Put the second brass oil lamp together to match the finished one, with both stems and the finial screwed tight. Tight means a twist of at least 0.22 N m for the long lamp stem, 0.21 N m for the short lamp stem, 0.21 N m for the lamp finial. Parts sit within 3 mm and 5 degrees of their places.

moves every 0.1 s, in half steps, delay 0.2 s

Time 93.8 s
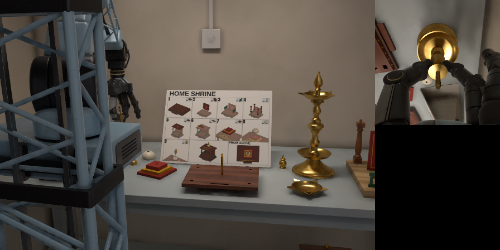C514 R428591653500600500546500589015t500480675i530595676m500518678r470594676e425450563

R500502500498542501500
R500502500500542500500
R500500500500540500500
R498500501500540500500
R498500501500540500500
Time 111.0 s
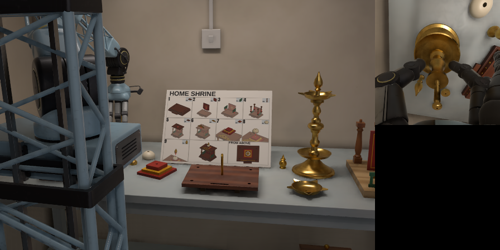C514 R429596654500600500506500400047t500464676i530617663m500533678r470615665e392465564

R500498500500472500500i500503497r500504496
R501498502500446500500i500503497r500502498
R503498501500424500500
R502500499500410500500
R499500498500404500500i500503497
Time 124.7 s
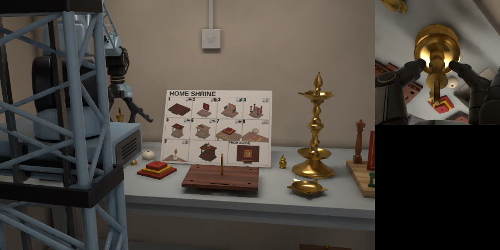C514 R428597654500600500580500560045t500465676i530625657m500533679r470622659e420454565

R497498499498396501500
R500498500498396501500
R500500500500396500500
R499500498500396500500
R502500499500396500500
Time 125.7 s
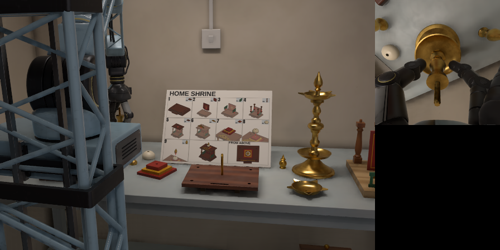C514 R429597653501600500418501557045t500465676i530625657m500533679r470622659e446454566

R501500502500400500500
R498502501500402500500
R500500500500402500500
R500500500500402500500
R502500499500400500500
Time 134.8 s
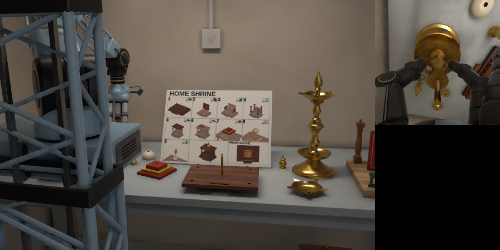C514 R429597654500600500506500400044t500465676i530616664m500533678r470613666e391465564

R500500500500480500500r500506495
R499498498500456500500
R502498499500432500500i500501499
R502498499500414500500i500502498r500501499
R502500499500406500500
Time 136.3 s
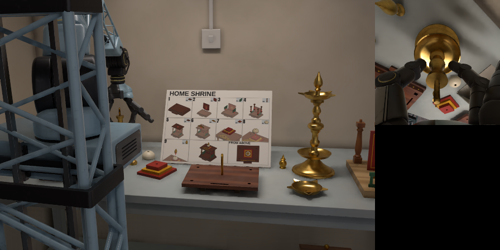C514 R428597654500600500584500554044t500465676i530622659m500533678r470625657e418455565

R500500500498396501500
R501500502498396501500
R500500500500396500500
R502500499501396502500
R499498498501396502500
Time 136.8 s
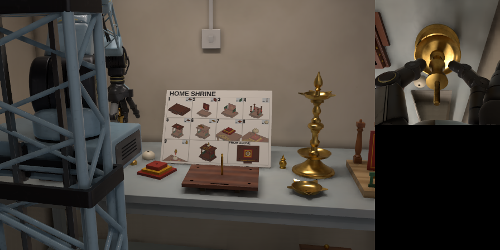C514 R428597654501600500505500600044t500465676i530622659m500533678r470625657e430454566

R500498500500398500500
R500500500500398500500
R500500500498396501500
R503500501498396501500
R501500502500396500500
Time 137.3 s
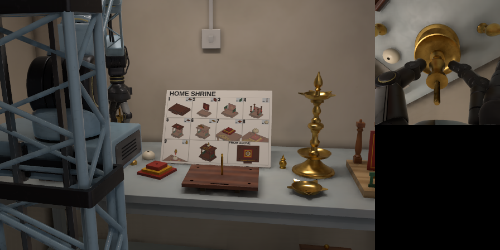C514 R429597654500600500422500563044t500465676i530622659m500533678r470625657e443454566

R500500500500398500500
R499502498500400500500
R502500499500402500500
R500500500500402500500
R498500501500402500500
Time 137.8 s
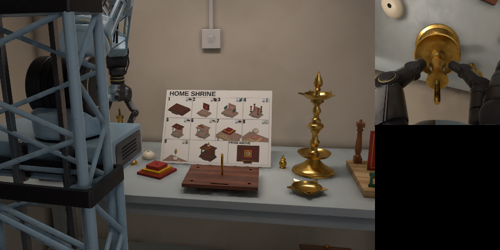C514 R429597654501600500403501475044t500465676i530622659m500533678r470625657e455457567

R498502501498402501500
R500500500498402501500
R500498500501402502500
R499500498501402502500
R500498500500404500500
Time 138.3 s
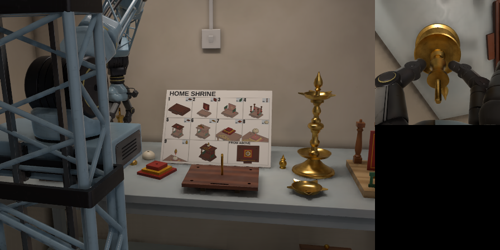C514 R429597654500600500459500409044t500465676i530622659m500533678r470625657e467462567

R500500500500416500500
R500500500500432500500
R502500499500458500500
R500500500500482500500
hold
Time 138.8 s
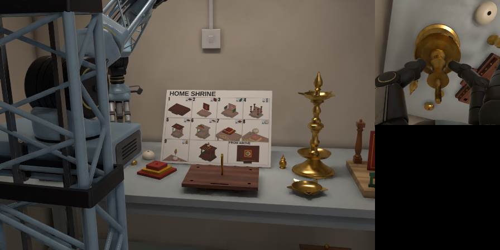C514 R429597655500600500526500403044t500465676i530622659m500533678r470625657e475467568

hold
Rt500501500i500502498
Rt500504500m500496500
Rt500505500
Rt500505500m500496500
Rt500505500m500496500
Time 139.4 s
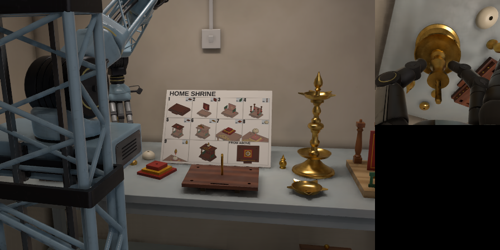C514 R429597655500600500527500404039t500468676i530621660m500530678r470625657e475467568

Rt500505500m500496500
Rt500505500m500496500
Rt500501500m500501500
Rt500503499m500494498r500499501
Rt500507497i500499501m500487496r500494505
Rt500511496i500495504m500482494r500493506
Ri500492506r500492506
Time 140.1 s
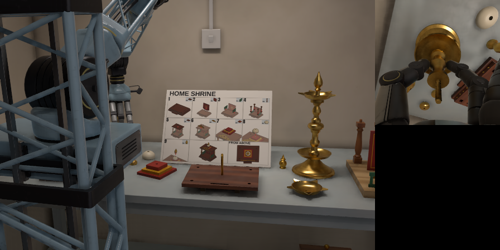C514 R429597655500600500527500404030t500473676i530621660m500527678r470624657e475467568

Rt500511497i500491506m500483495r500492506
Ri500492506r500492506
Ri500492505r500492505
Ri500492505r500492505
Ri500496503m500483494r500492505
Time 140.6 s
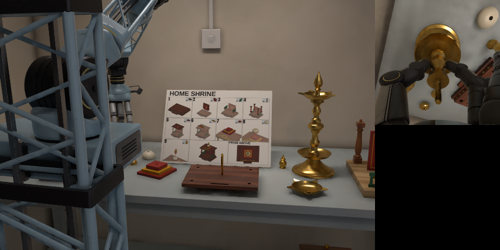C514 R429597655500600500527500404028t500474675i530611668m500525678r470612667e475467568

Ri500495503r500492505
Ri500497501r500492504
R500500500500516500500i500501499r500493503
R500498500500540500500i500499500r500495502
R502498499500566500500i500496502r500497502
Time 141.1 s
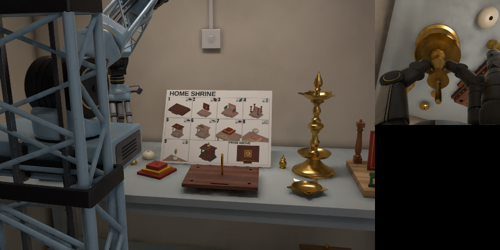C514 R429597655500600500526500404028t500474675i530601674m500525678r470599674e474467568

R502498499500584500500
R502498499500594500500
R500498500500598500500i500497501r500499500
R502500499500600500500
R500500500500600500500
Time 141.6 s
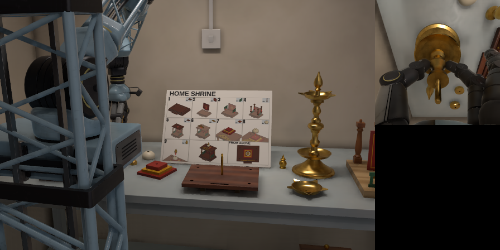C514 R429597654500600500460500408028t500474676i530599675m500525677r470595676e466461567

R501500497499602498500i500498501
R501500497500602500500
R501500497498600501500
R501500497498600501500
R499502498500602500500
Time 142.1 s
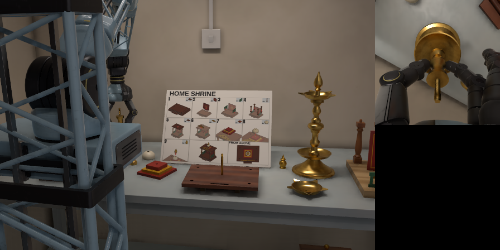C514 R429597654500600500403500475028t500474676i530595676m500525677r470595676e455457567

R498500496499604498500
R499500498500604500500
R499500498500604500500
R499500498500606500500
R496498497500606500500
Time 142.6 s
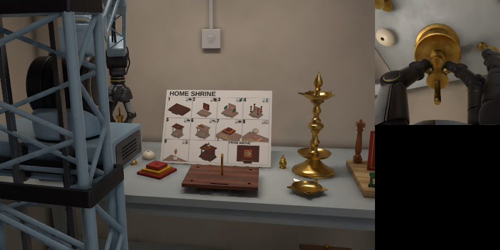C514 R429597654500600500421500562028t500474676i530595676m500524677r470595676e443454566

R498498501500606500500
R496498500500606500500
R498498501499606498500
R496496500500606500500
R498496501500606500500
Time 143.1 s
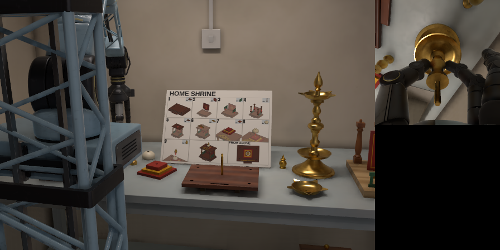C514 R429598654500600500505500600028t500473676i530595676m500524677r470595676e430454566

R502496499500606500500
R504496498499604498500
R502498499499602498500
R502498499500602500500
R501498497500602500500
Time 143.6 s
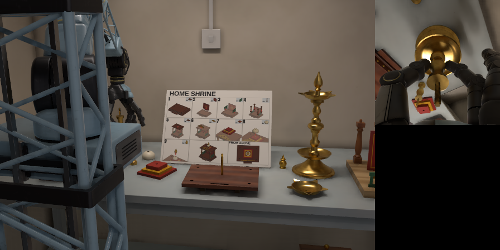C514 R428597654500600499584500555028t500474676i530595676m500525677r470595676e417455565

R500500496499600498500
R500500500501600497500
R501500502502600499500
R501500497500600500500
R498500496500602500500
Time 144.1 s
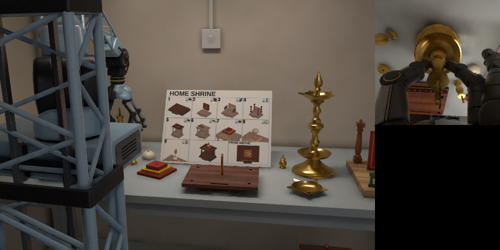C514 R428597655500600500595500468028t500474676i530595677m500525677r470595676e406458565

R500500500499600498500
R504498503499598498500
R503500501500588500500e457526500
R504500500500574500500
R504500498500550500500
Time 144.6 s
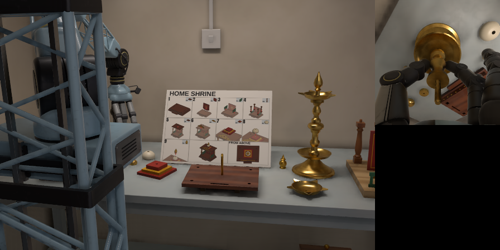C514 R428597654499600500535500406027t500474676i530595677m500525677r470595676e394464564

R504500498499524498500
hold
Rt500511496m500485495
R506498499
Rt500506498m500492498
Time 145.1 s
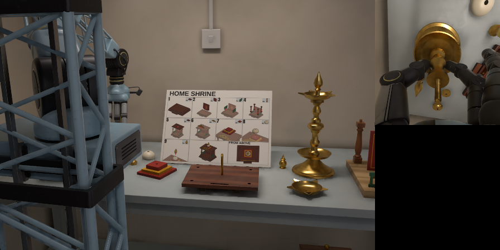C514 R428597654500600500506500400027t500474676i530595677m500525677r470595676e391466564

Rt500500501m500499500
Rt500499500m500501500
hold
Rt500499499m500500499
Rm500500499
Rt500495500i500502499m500504500r500502499
Rt500492500i500516492m500508501r500515492
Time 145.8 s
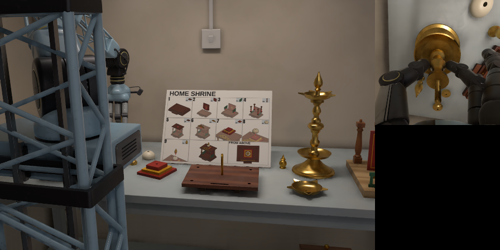C514 R429597654500600500505500400032t500471676i530595677m500527678r470595676e391466564

Ri500520488m500506501r500517491
Rt500497500i500520487m500503500r500516490
Ri500511491r500515489
Ri500510492r500513490
Ri500509492
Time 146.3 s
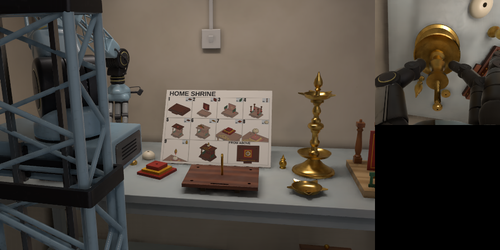C514 R429597654500600500505500400045t500464676i530614666m500533678r470613666e391466564

Ri500508493
Ri500505496r500502498
Ri500504496
Ri500501499
Ri500501499
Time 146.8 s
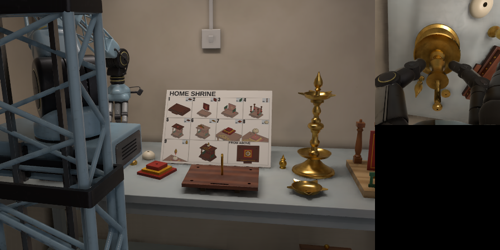C514 R429597654500600500506500400045t500464676i530624658m500533678r470624657e391466564

hold
hold
R500500500500480500500t500501500
R502500499500458500500t500504499i500498502m500495499r500498502
R502498499500436500500t500502500i500499500m500499500r500501500
R500496500500422500500t500503500i500499500m500497500r500500501
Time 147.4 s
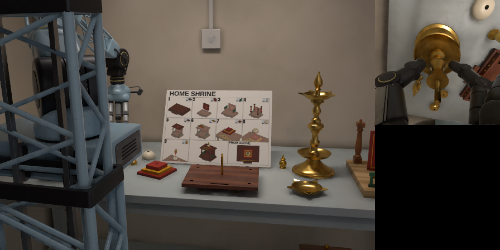C514 R429598654500600500520500402044t500465676i530625657m500532678r470624657e393465564

R500496500500414500500t500500501i500501499m500501501r500501500
R500496500501414502500
R501496502501414502500t500499500
R500498500500416500500
R498498501500430500500
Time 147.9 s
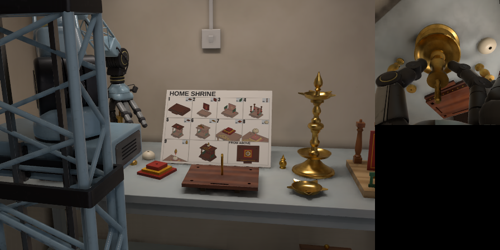C514 R429597654500600500581500442042t500467676i530625657m500531678r470624657e403459564

R500496500500448500500
R502498499500470500500
R500500500
hold
hold
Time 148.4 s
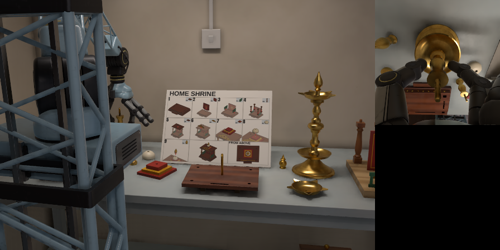C514 R428596654500600500598500479042t500466676i530625657m500531678r470625657e408457564

Rt500502500m500498500
Rt500505500m500495500
Rt500505500m500495500
Rt500505500m500495500
Rt500505500m500495500
Rt500505500m500499500
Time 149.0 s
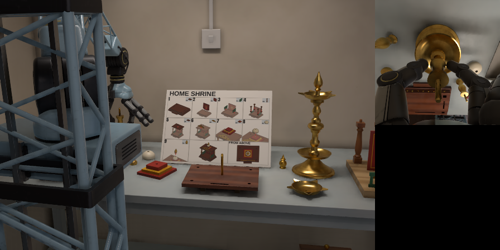C514 R428596654500600500598500479034t500470676i530625657m500527678r470625657e408457564

Rt500501499m500498499
Rt500511496i500496503m500482493r500497503
Rt500521492i500493506m500465485r500493506
Rt500528488i500493506m500456478r500493506
Ri500492506r500492506
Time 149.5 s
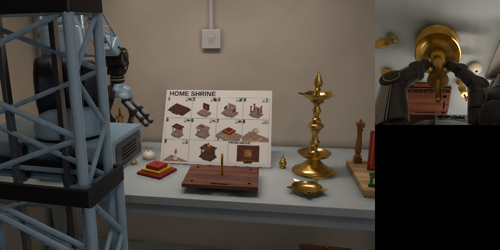C514 R428597654500600500598500479027t500474675i530621660m500525678r470622659e408457564

Rt500528487i500492506r500492506
Ri500492506r500492506
Rt500528488i500492505r500492505
Ri500492505r500492505
Ri500492505r500492505
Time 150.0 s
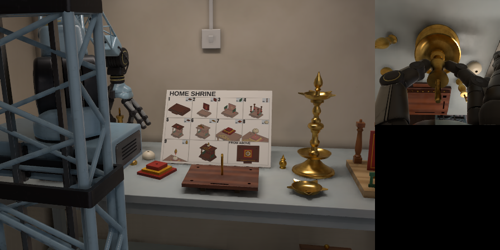C514 R428597654500600500598500479026t500475675i530609669m500524677r470610669e408457564

Ri500492505r500492505
hold
hold
hold
hold
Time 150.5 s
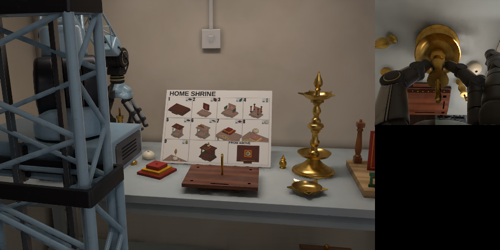C514 R428597654500600500598500479026t500475675i530599675m500524677r470599675e408457564

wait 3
R500498500500502500500
R500498500500514500500
R500500500501528502500
R500500500501544502500
R500502500500554500500
R499504498500560500500
R499504498500562500500
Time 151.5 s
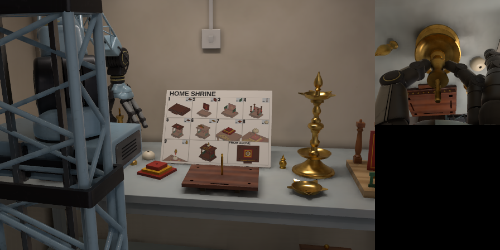C514 R428597655500600500591500458026t500475675i530599675m500524677r470599675e404459564

R500504500500562500500
R500504500500562500500e467520501
R500504500500564500500
R496504497498562501500
R494504497498552501500
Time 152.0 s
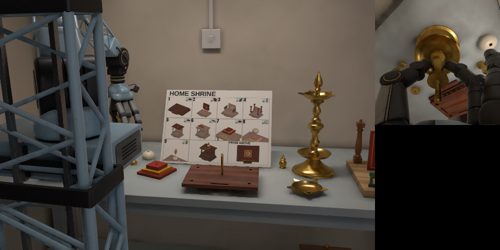C514 R429597655500600500557500418026t500475675i530599675m500524677r470599675e397462564

R491504496501540502500
R489504497500522500500
R487504497
hold
R488504499
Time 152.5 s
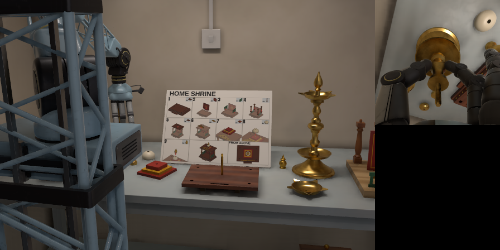C514 R430597655501600500526500404023t500477675i530599675m500524677r470599675e394464564

hold
Rt500514495m500475491
Rt500501500m500497500
R489504501499502503500t500499500m500500501
Rm500500499
R493504499501502502500t500499500m500498499
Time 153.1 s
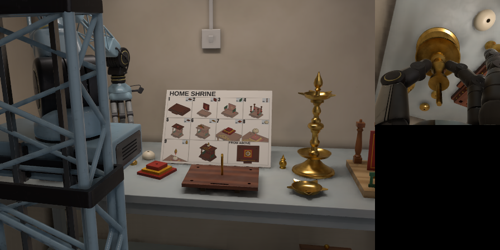C514 R430597655501600500526500403028t500476675i530599675m500527679r470599675e394464564

Rt500499500m500498499
Rt500495500m500500499
R500502500t500489500i500513492m500504499r500512492
Rt500485501i500519488m500509499r500514491
Rt500486501i500519487m500513499r500515490
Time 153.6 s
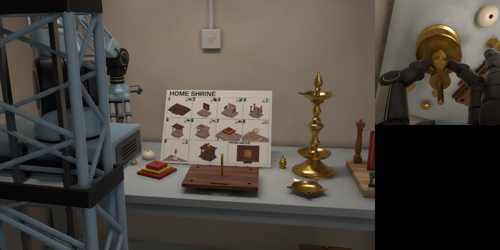C514 R428597655500600500525500403036t500471675i530601674m500531678r470601674e393464564

Ri500511491m500508500r500515489
Ri500506495r500512491
Ri500508493
Rr500503497
R500498500t500499500i500504496r500501499
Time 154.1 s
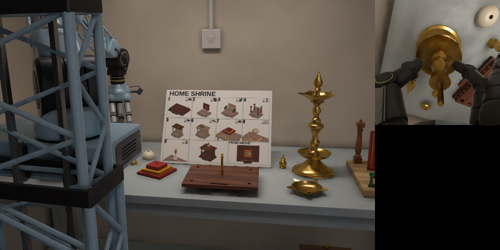C514 R429597655500600500525500403060t500458676i530620661m500541678r470624658e394464564

hold
Ri500502498
Ri500505496
hold
Ri500502498
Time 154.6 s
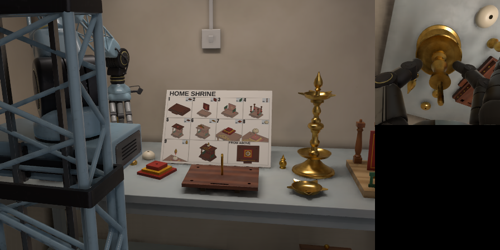C514 R429597655500600500525500403061t500457676i530623659m500541678r470625657e394464564

hold
hold
R499478498t500496500m500503500
R494452497500498500500t500493500m500506500
R484424495500492500500t500490500m500509500
R474412493500486500500t500488500m500511500
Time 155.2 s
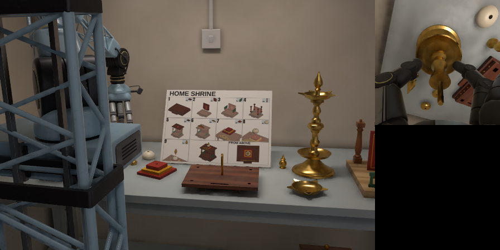C514 R429594655500600500525500403064t500456676i530625657m500543678r470625657e394462562

R466414495500476500500t500488500m500512500
R460426496500468500500t500488500m500512500
R454444494497464499500t500488500m500511500
R449458493497464499500t500488500m500511500
R446470492500464500500t500487500m500511500
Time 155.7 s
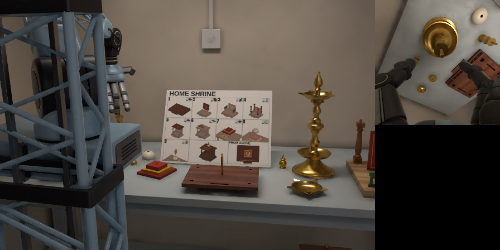C514 R420574653500600501544501410097t500440676i530625657m500559678r470625657e393450553

R445480494500464500500t500487500m500511500
R441490495500464500500t500487500m500511500
R437498496498464501500m500507500
R437504496498464501500
R437508496500466500500t500499500
